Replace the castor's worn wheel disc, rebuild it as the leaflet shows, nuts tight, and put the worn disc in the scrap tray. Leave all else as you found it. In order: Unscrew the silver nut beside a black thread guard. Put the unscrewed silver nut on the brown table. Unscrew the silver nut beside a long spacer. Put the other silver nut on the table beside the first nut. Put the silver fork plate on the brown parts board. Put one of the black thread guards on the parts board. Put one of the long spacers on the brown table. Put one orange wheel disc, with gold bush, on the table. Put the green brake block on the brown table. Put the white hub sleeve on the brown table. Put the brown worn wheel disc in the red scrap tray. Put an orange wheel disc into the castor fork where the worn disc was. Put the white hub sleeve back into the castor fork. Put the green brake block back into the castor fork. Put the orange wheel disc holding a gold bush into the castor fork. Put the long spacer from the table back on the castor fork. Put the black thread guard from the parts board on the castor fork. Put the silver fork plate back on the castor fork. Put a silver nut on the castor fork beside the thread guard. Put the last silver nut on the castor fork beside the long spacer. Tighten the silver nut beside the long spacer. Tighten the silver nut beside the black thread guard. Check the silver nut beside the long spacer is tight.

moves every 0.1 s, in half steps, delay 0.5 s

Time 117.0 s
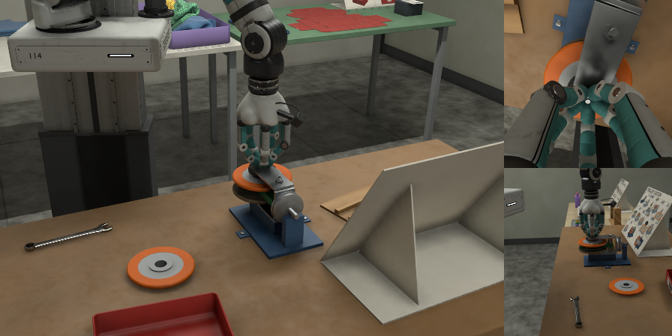C526 R507635530500600500402500520008t500487647i512496646m506510645r493509645l488496646e451493562

R496506501500398500500t500504498i492503496m496494496r504495497l507503496
R496504501500398500500t500505497i491503495m496493495r505494496l508503495
R496504501500396502500
R496504501500396502500
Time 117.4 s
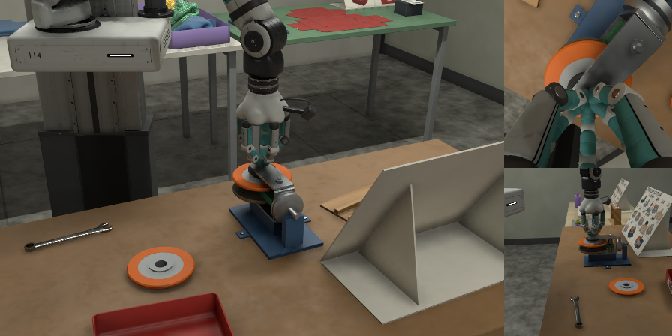C526 R507634530500600500406500466002t500491644i509497645m505508644r494507644l492497644e450493563

R496504501500398500500
R496504501500398500500
R496504501500398500500
R498504502500398502500
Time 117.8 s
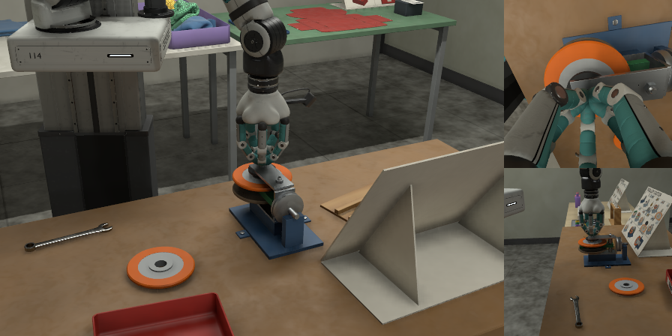C526 R507634530500600500455500411001t500492644i509497645m505508644r494507644l492497645e450493563

R496504501500398502500
R496504501500396500500
R496504501500396500500
R496504499500398500500
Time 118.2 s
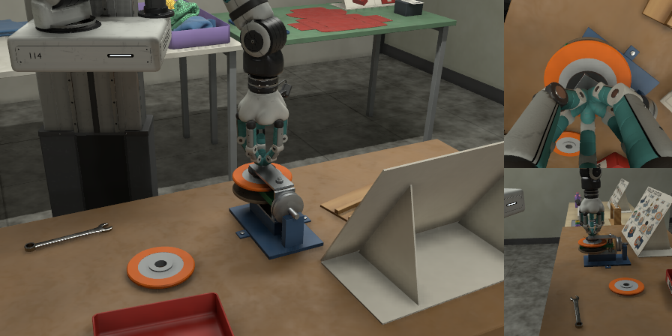C526 R507634530501600500528499404001t500492644i509497645m505508644r494507644l492497645e450493563

R496504499500398502500
R496504499500398502500
R496504499500398500500
R496504499500398500500
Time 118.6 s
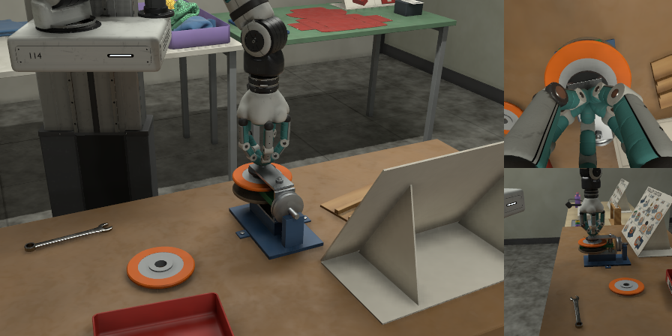C526 R507634530501600500586499449001t500492644i509497645m505508644r494507644l492497645e450493563

R496504499498396500500
R496504499498396500500
R496504499500398500500
R496504499500398500500
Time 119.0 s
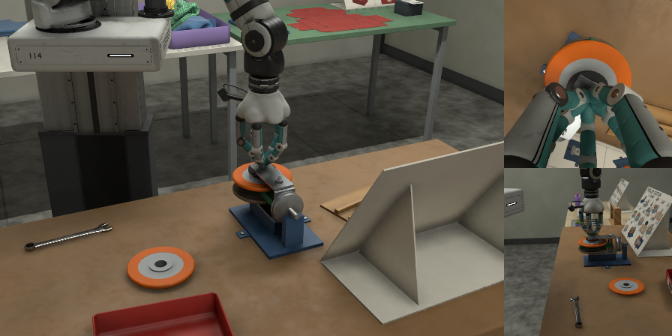C526 R507634530500600500598500522001t500492644i509497645m505508644r495507644l492497644e450493563

R496504499500398500500
R496504499498398500500
R498504500498398500500
R498504500500400500500
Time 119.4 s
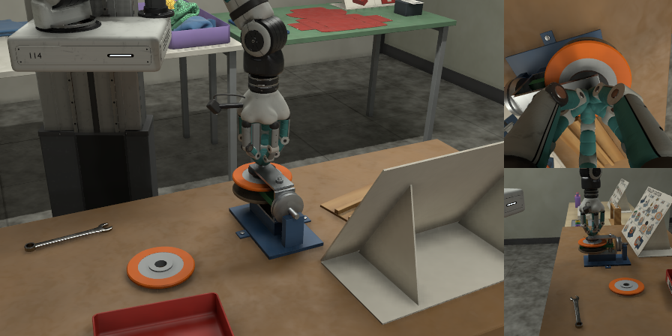C526 R507634530500600500556500583001t500492644i509497645m505508644r495507644l492497645e450493563

R498504498500418502500
R498504498500440500500
R496504499500466500500
hold
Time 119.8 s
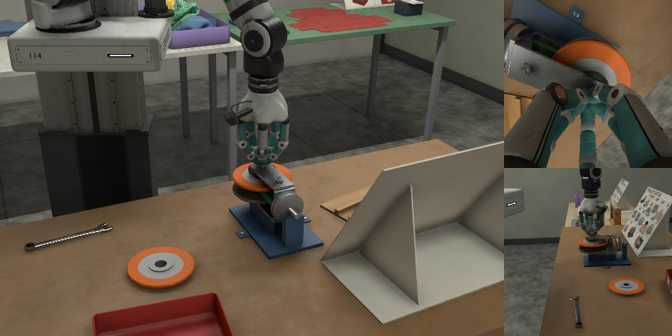C526 R507634530500600500485500599001t500492644i509497645m505508644r494507644l492497645e450493563

hold
R498498500
hold
hold
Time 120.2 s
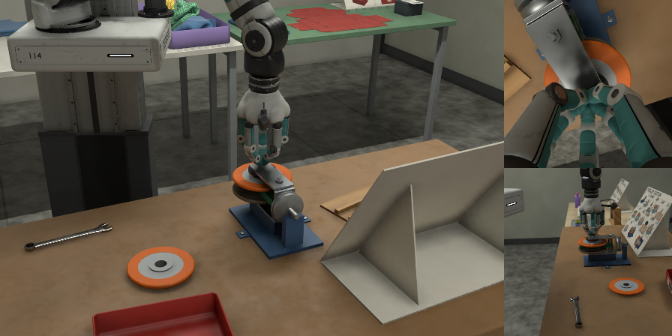C526 R507634530500600500436500577001t500492644i509497645m505508644r494507644l492498645e450493563

hold
R498498502
hold
hold
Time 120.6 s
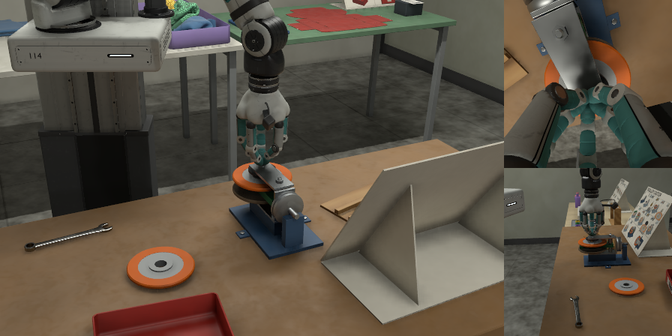C526 R507634530500600500435500576001t500492644i509497645m505508644r494507644l492497645e450493563

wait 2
Rt500502499i494502496m497495496r503496496l506502496
Rt500494501i503499499m502502499r498503499l497499499
Rt500486503i512496502m508510502r493510502l488496502
Rt500485502i514495502m509512503r491512503l486495502
hold
Rl494498501
hold
Rr500501500
hold
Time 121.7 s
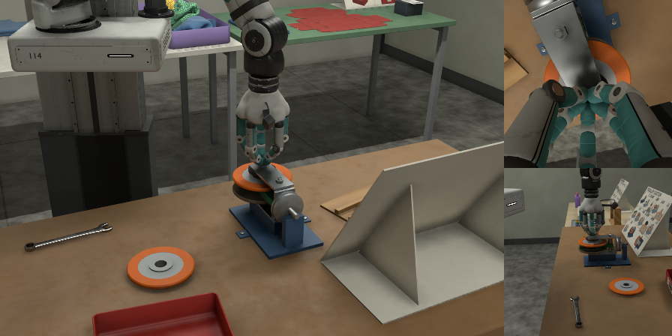C526 R507634530500600500435500576016t500483646i515495645m509513645r491513645l485495645e450493563

hold
R498502500500522500500
R496506499500548500500
R496504499498576500500
R498500502498596500500
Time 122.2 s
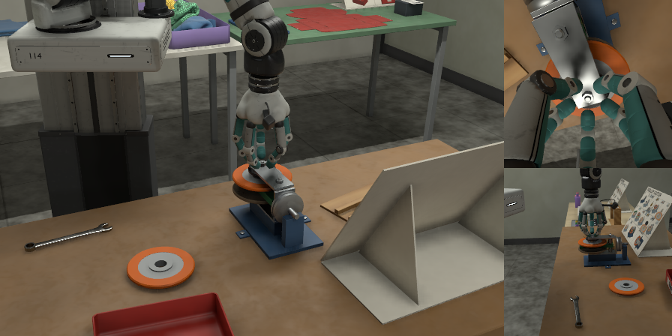C526 R507634530500600500435500576032t500476646i523492646m514520647r486520646l477492646e450493563

R498498502500604498500
R498498502500604498500
R498496502500604500500
R500496502500604500500
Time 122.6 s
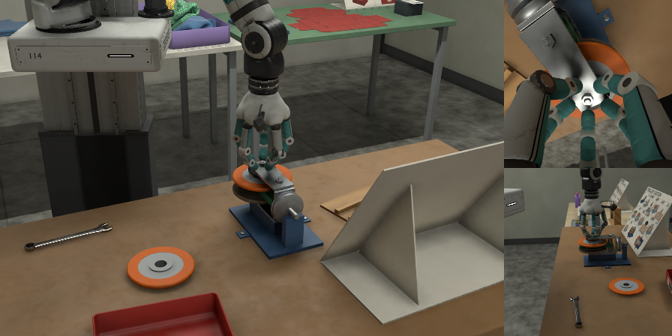C526 R507635529500600500463500593032t500476646i523492646m514520647r486520646l477492646e451493562

R498498502500606500500
R498498502500606500500
R498498502500606500500
R498498502500604500500
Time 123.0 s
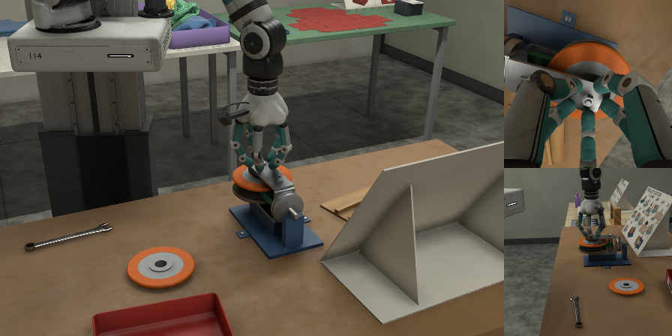C526 R507635529500600500538500592032t500476646i523492646m514520647r486520646l477492646e450493562

R498498502500604500500
R496498501500604498500
R496498501500604498500
R498498502500604500500
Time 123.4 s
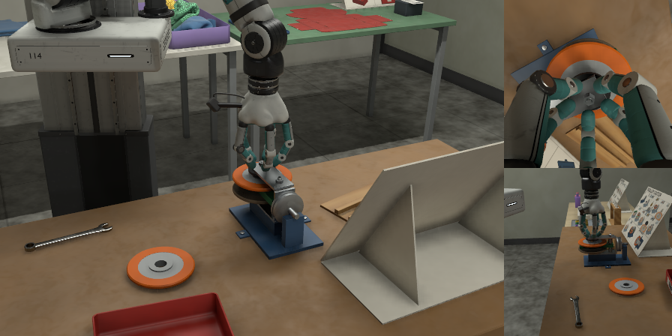C526 R507635529500600500592500538032t500476646i523492646m514520647r486520646l477492646e451493562

R500498502500604500500
R498500502500606500500
R498500502500606500500
R498500502500604500500
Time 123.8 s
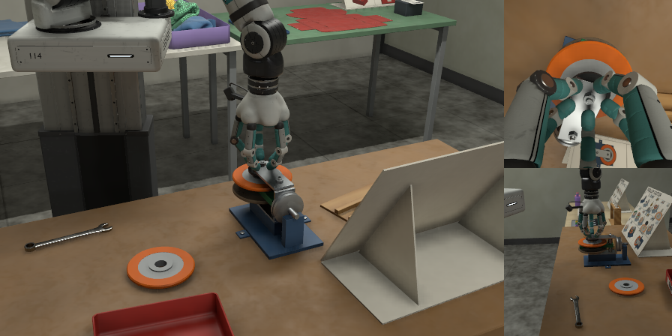C526 R507635529500600500593500463032t500476646i523492646m514520647r486520646l477492646e450493562

R498498502500604498500
R498498502500604498500
R498498500500604500500
R498498500500604500500
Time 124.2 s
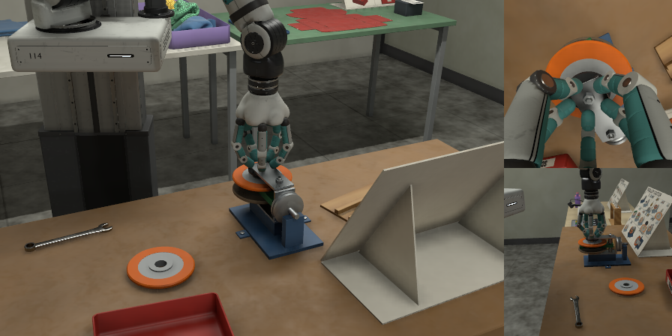C526 R507635529500600500540500408032t500476646i523492646m514520647r486520646l477492646e451493562

R498498502500602500500
R498498502500602500500
R500498502500604500500
R500498502498604500500
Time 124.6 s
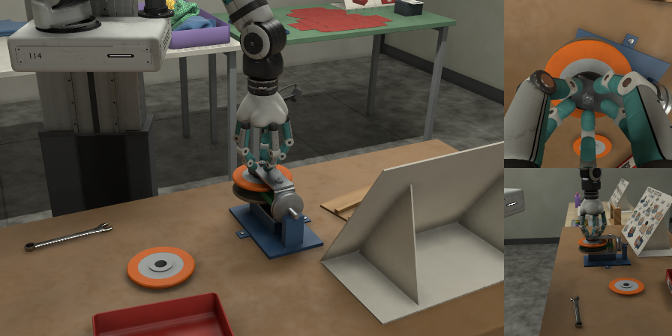C526 R507635529500600500464500407032t500476646i523492646m514519647r486520646l477492646e451494562

R497498504498600500500
R495498503500582500500
R496498501500560500500
R498498500500534500500
